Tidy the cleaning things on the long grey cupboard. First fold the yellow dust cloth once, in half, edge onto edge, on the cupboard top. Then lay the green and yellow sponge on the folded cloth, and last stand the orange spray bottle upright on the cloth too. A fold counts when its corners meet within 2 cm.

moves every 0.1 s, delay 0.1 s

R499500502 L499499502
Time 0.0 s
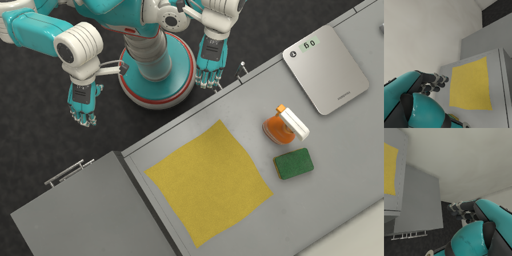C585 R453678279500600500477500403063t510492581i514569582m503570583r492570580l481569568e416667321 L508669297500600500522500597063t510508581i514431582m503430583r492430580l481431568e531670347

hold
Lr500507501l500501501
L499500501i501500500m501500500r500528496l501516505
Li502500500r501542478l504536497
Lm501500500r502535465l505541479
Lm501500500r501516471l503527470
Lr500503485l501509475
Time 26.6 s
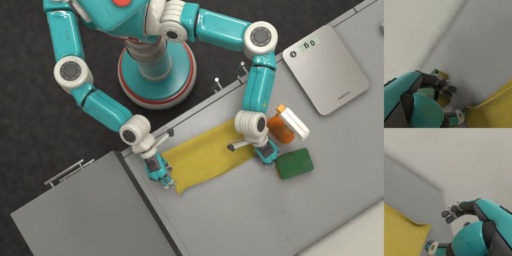C585 R487736239542584465517455413032t510510582i516552582m504552583r493527543l486526539e428716303 L550745251510599487440516578020t510484582i516454583m505454583r494474544l486474539e543713324

L472481521498506499500
L470488523498506499500
L475492520499505499500
L484495514499503500500
L493498507
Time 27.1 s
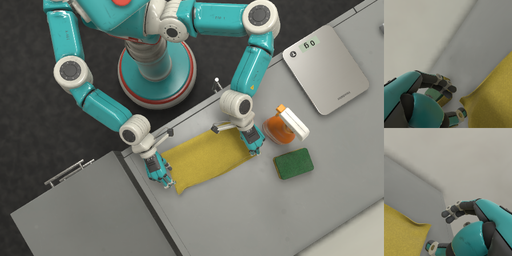C585 R487736240542584465517455413032t510510582i516552582m504552583r493527543l486526539e428716303 L538737260512598483448521583020t510484582i516454583m505454583r494474544l486474539e542703333

hold
hold
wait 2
L499499501
L499498500
hold
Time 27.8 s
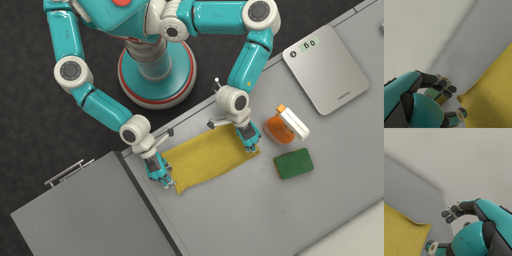C585 R487736240542584465517455413032t510510582i516552582m504552583r493527543l486526539e428716303 L537736261511598482449521583020t510484582i516454583m505454583r494474544l486474539e542702334

hold
hold
L500502501502497500500t500496500i500504500m500505500
L502504500504494501500
L504506498506490502500i500505500m500505500
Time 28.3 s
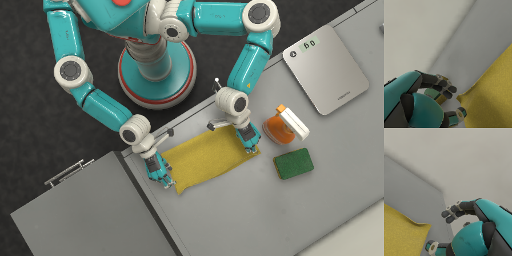C585 R487736240542584465517455413032t510510582i516552582m504552583r493527543l486526539e428716303 L537737261511598484446519582017t510482582i516456583m505456583r494474544l486474539e542702333

L505507497507487503500t500497500i500505500m500505500e500513480
L505509497508486503500t500497500i500505500m500505500
L506509498508485503500t500497500i500504500
L507508499507486502500t500497500
L506508499506488502500m499502499
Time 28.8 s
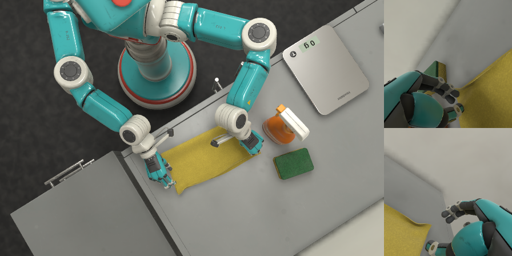C585 R487736239542584465517455412032t510510582i516552582m504552583r493527543l486526539e428716303 L540741259508600501427505568005t510478582i516462583m505463583r494474544l486474539e542708324

L505509499504492502500t501493498i499504499m499504498r500500499l500500499
L506511498502496501500t500498500i500502500m500501500l500501500
L508509498501498500500t501493498i499504499m500503499l500500499
L508506497t499503501i500498500m500498501l500500501
L509504496t499502501m500498501
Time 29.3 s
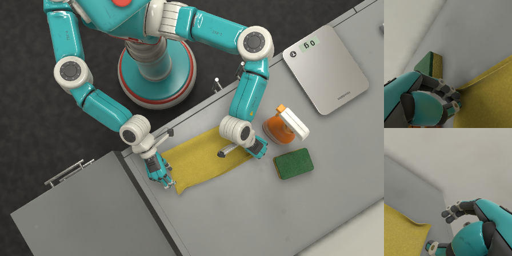C585 R487736239542584465517455413032t510510582i516552582m504552583r493527543l486526539e428716303 L543746257505600507420500560000t510473581i515465582m504466582r494474543l486474539e539706319

L509503496m500497501r500500501
L506503497
L504504499
hold
Lt501500500i501499501
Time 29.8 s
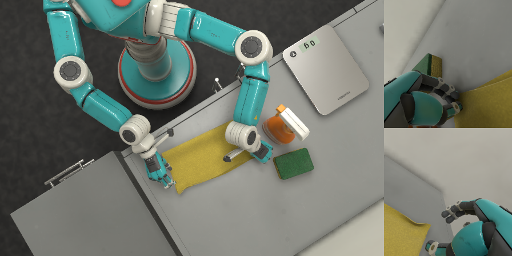C585 R487736240542584465517455413032t510510582i516552582m504552583r493527543l486526539e428716303 L547749254505600507420500560001t509475582i515464582m504464582r494474544l486474540e538706316

hold
L500500503
L500493503i501498501
L498485503500501500500t501499500
L494482506498505498500t500499500i500499500
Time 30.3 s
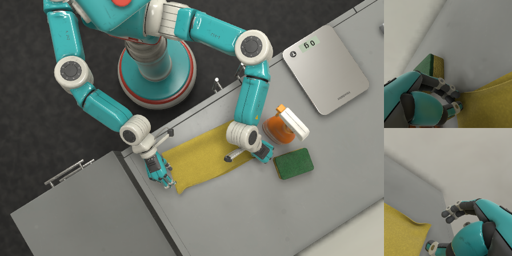C585 R487736239542584465517455412032t510510582i516552582m504552583r493527543l486526539e428716303 L548748254505600507420500560002t510475582i516464583m504463583r494474544l486474540e538706316

L489483509496508496500
L486485511495511495500i499500500
L485487512495513495500
L484488512495513495500
L484489511495512495500
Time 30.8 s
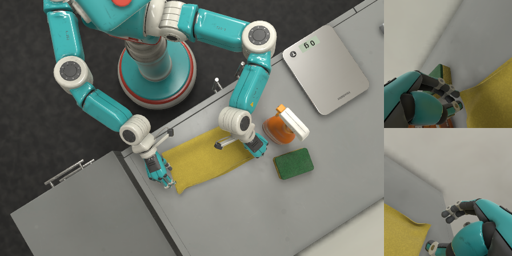C585 R487736240542584465517455413032t510510582i516552582m504552583r493527543l486526539e428716303 L542739257513599498433510573002t510475582i515463583m504463583r494474544l486474540e542710322

L488491510496510496500
L492493508497507497500
L496496505
L499499503500501500500
hold
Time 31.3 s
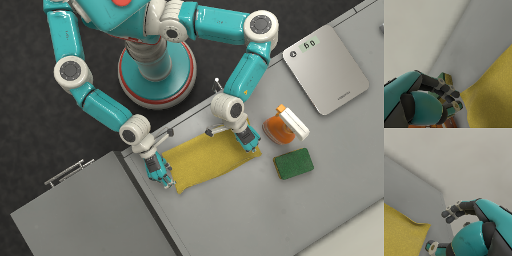C585 R487736240542584465517455413032t510510582i516552582m504552583r493527543l486526539e428716303 L537736260518598491444518581002t510475582i515463583m504463583r494474544l486474540e543708328

L499499502
hold
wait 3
L500500502
L500500503
hold
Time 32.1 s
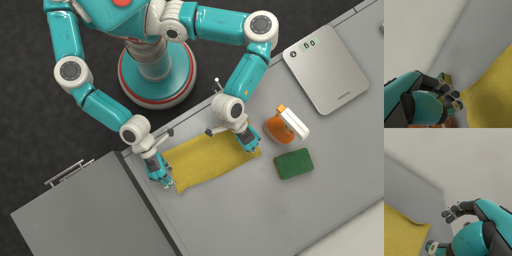C585 R487736240542584465517455413032t510510582i516552582m504552583r493527543l486526539e428716303 L537736260517598491444517581002t510475582i515463583m504463583r494474544l486474540e543708328

hold
hold
R488498508501501500500 L490499496500504501500
R477496513502502501500 L482500491501507502500e499520481
R472495515503502501500 L480501490502507502500e496506482
R473494515502502502500 L481501490502507502500e492484487
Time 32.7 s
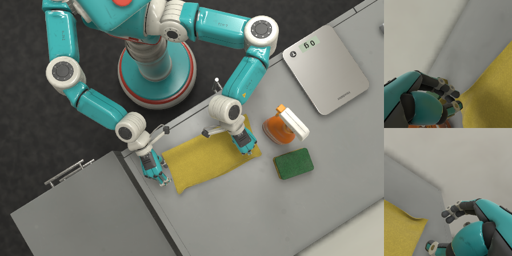C585 R484735241541584465517456412032t510510582i516552582m504552583r493527543l486526539e422714302 L535736258516598491447516583002t510475582i515463583m504463583r494474544l486474540e543712324

R474494516502502502500 L479500490501508502500e489475488
R470494517503503502500 L475500488502509502500e486474485
R461492520503503502500 L468500483503512503500
R454491524504504503500 L462500478503515504500
R451491526504504503500 L460501477503515504500
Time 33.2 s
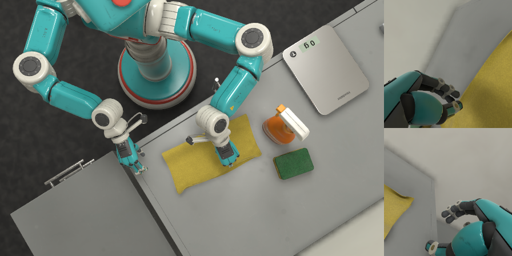C585 R467732250537587468514461409032t510510582i516552582m504552583r493527543l486526539e404710305 L521737250510599494461510592002t510475582i515463583m504463583r494474544l486474540e537701317

R452491525504504503500 L460502478503515504500
R455491524504504503500 L462502478503514504500
R462493521504503503500 L466504479503513504500
R474495515503502502500 L473510482502510503500
R487497508 L481515485501506502500
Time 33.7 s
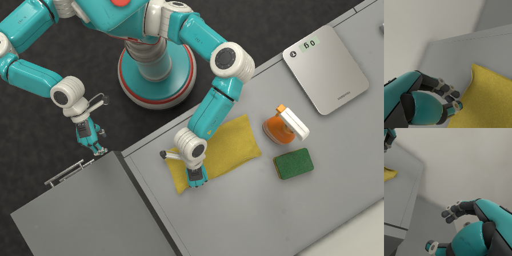C585 R442728262530591472509468406032t510510582i516552582m504552583r493527543l486526539e384706316 L500738238502600498487502599002t510475582i515463583m504463583r494474544l486474540e523695304

R495498504 L487518487501504501500
L492516489
L495512490500501500500
L497508492
L499507495
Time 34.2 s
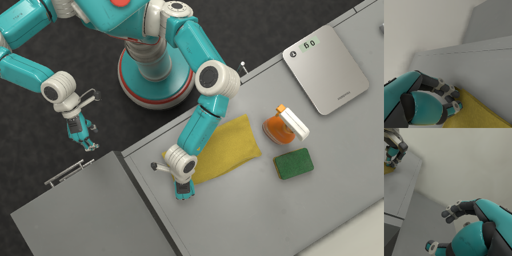C585 R439727264529592473508470405032t510510582i516552582m504552583r493527543l486526539e381705319 L493746230500600500494500600002t510475582i515463583m504463583r494474544l486474540e516699296

L499505498
hold
Lt500501500
Li501500500
L500498502
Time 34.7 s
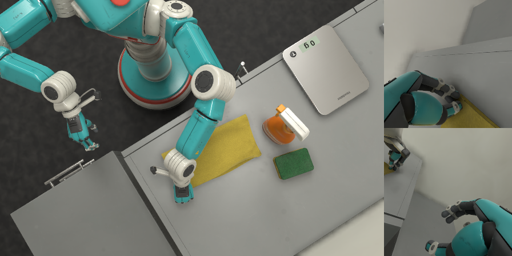C585 R439727264529592473508469405032t510510582i516552582m504552583r493527543l486526539e381705319 L493748228500600500494500600002t510475582i515464583m504463583r494474544l486474540e514701294

L501489502
L502479505499498500500
L506473511496494500500
L509474515495491499500
L509479514496491499500
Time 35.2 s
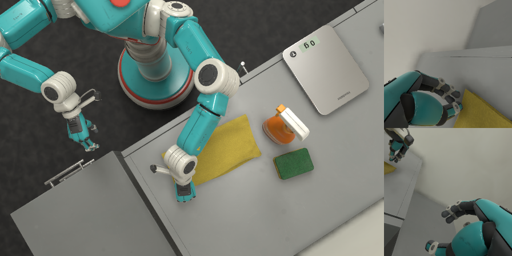C585 R439727264529592473508470405032t510510582i516552582m504552583r493527543l486526539e381705319 L495740230500600497488503599002t510475582i516464583m504463583r494474544l486474540e516697297

L507486510497493500500
L503493506
hold
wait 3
R500500501
R500500500
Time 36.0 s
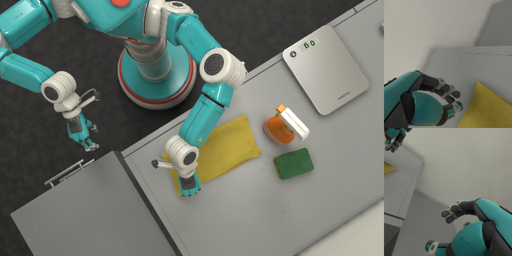C585 R439727264529592473508470405032t510510582i516552582m504552583r493527543l486526539e381705319 L497735233501600493481507598002t510475582i516464583m504463583r494474544l486474540e519694301

hold
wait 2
Li500498500
Lt500509502i501489501m500494501r499500502
Lt500525501i502469499m501477501r499497514l501501507
Lt499538495i499457491m500460495r497474531l499491524
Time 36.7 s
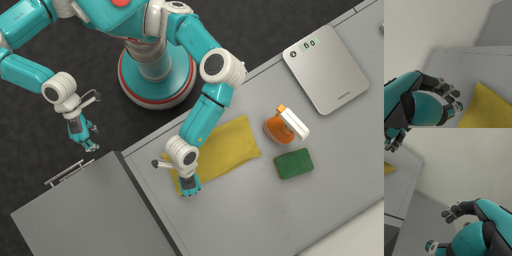C585 R439727264529592473508470405032t510510582i516552582m504552583r493527543l486526539e381705319 L497735233501600493481507598005t510477582i516461583m504462583r494474544l486474540e519694301

Lt500540487i498463488m499459489r497450527l495464528
Lt501527488i497477488r498443510l493445510
Lt501515491i498489493r501460495l494451492
Lt500505495m499493495
Li499498498r501493496l500492492
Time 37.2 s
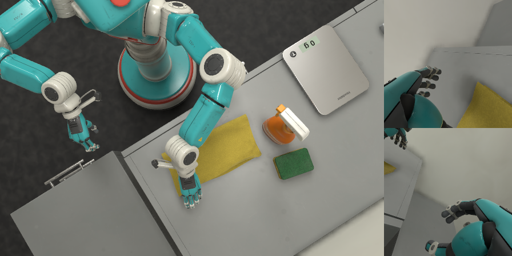C585 R439727264529592473508470405032t510510582i516552582m504552583r493527543l486526539e381705319 L497735233501600493481507598063t510521573i515416573m503417574r490423575l481433567e519694301

L503498502500499498500t500497502i499507504m500505503r500504504l502503503
L513497503502498495500t500491507m500509507r500505504l502506506
L524495504504496492500t500491507i500505504m500508506l501502503
R500499501 L535493506505494488500t500498502i500504503r500506504l501503503
L542492507506493486500t500501499i500504503m500503502
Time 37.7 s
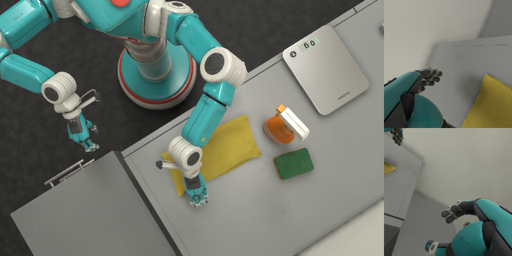C585 R439727264529592473508470405032t510510582i516552582m504552583r493527543l486526539e381705319 L503734233508600496478505597063t510518576i514419574m503420577r492418573l481423561e519693302

L546493507507493485500t500501499i500504503
L547495507507493484500t500498501
L548497508507493484500t500496502m500501500l500501501
L549500510507493484500t500486505i500508503m500505501
L550503512507493485500t500499501i500501500m500499500
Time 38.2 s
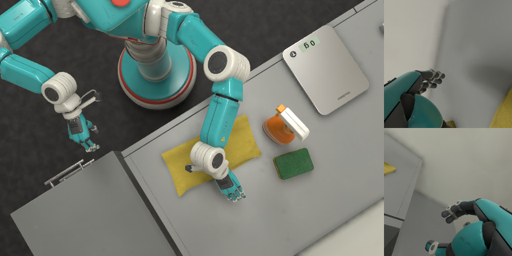C585 R439727264529592473508470405032t510510582i516552582m504552583r493527543l486526539e381705318 L525732236531595509468501595063t510517577i514423578m503423579r492423576l481424562e521694303

L550506512507493485500m500499500
L548508513507493486500
L543508512506494487500
L533506510504496490500i500499500
L521503507502497493500
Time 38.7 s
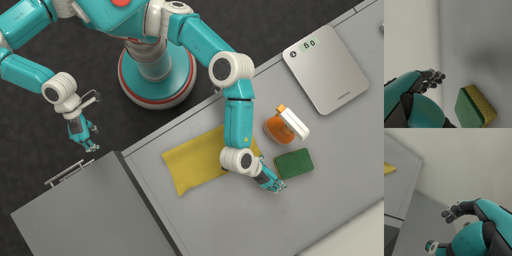C585 R439727264529592473508470405032t510510582i516552582m504552583r493527543l486526539e381705318 L555735242554579528455500589063t510515578i514424578m503423579r492423576l481425563e524699302

L509501505
hold
L498499502500500500500
hold
hold
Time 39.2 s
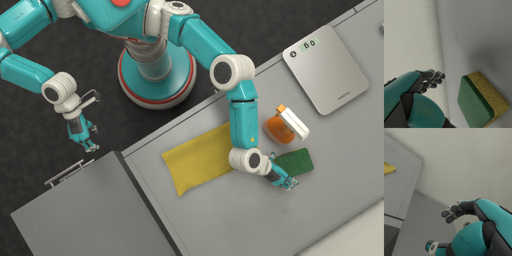C585 R439727264529592473508470405032t510510582i516552582m504552583r493527543l486526539e381705319 L561736243558575531453501588063t510515578i514423578m503423579r492423576l481425563e525700302

hold
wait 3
L503507505
L508515507
L511519508
L511518507501500500500
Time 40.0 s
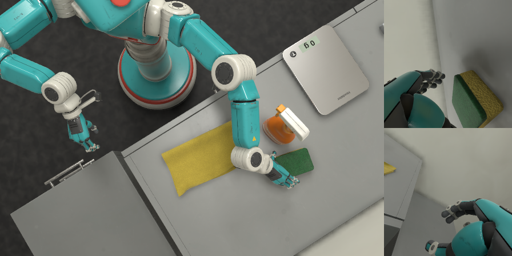C585 R439727264529592473508470405032t510510582i516552582m504552583r493527543l486526539e381705319 L563740244558575531453501588063t510515578i514423578m503423579r492423576l481425563e526702302

L509516506
L506512505
L503506504
hold
hold
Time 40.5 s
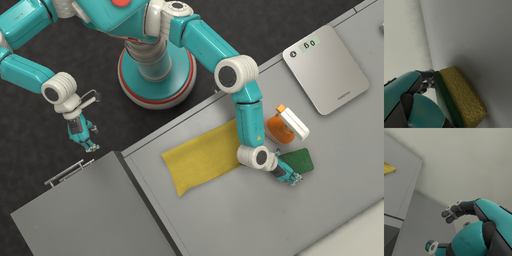C585 R439727264529592473508470405032t510510582i516552582m504552583r493527543l486526539e381705319 L567747246558575532453500588063t510515578i514423578m503423579r492423576l481425563e528705302

L499499503
Lt500496502i500505503m500506503r500507504l500505503
Lt500488504i500513504m500512503r500513504l500510506
Lt500485504i500514504m500512503r500513503l500510506
Li500512502m500511501r500511501l500508505
Lt500493501i500507501r500506500
Lt500496501r500505500l500504502
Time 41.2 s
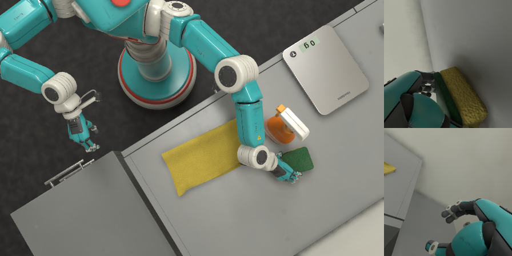C585 R439727264529592473508470405032t510510582i516552582m504552583r493527543l486526539e381705319 L567747246558575532453500588061t510506581i514435582m503434582r492434580l481434569e528706302

Lt500503500i500504501m500502501r500507500l501506502
Lt500497501i500507501m500503501r500507500
L498498502t500494502i500511500m500507500r500509500l500506501
L493490500t500489503r500509500l500506500
L486480498499501500500
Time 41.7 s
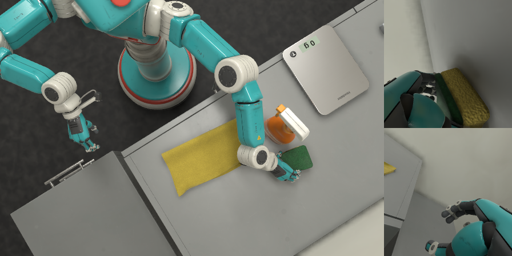C585 R439727264529592473508470405032t510510582i516552582m504552583r493527543l486526539e381705319 L567747246558575532453500588058t510507581i513440583m503438583r491440580l482442572e528705302

L479475496499504500500t500490502i500506500m500503500
L475476495500508500500
L474484495500513500500
L474491496500517500500t499492501r501504500
L474494497500519500500i500506499l500501500
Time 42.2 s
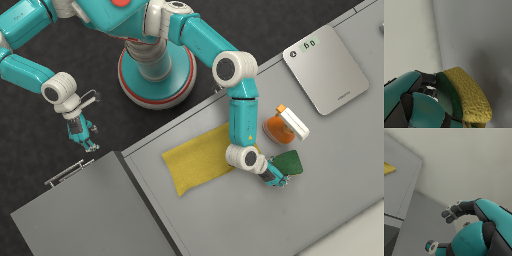C585 R439727264529592473508470405032t510510582i516552582m504552583r493527543l486526539e381705319 L557737242561575524463500593049t511503583i513445583m503444583r491445580l482448572e526699304

L474495497500519500500m500502500
L473496498500518500500t499492501r500504500
L472497501500518500500m500502500r500505500l500501500
L472498504500519500500i500506500m500502500
L471498507500519500500t499492501l500501500
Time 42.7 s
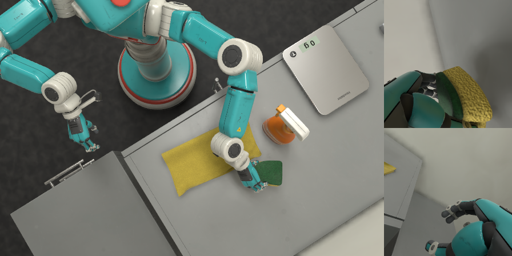C585 R439727264529592473508470405032t510510582i516552582m504552583r493527543l486526539e381705318 L545735240566575505493500600047t511502583i513446583m503444583r492446581l482448572e529696309

L471499508500519500500
L471499509500518500500m500502500
L471499509500518500500t499493501
L471500510500519500500t499494501i500504500
L471500510500519500500t499495501m500501500l500501500
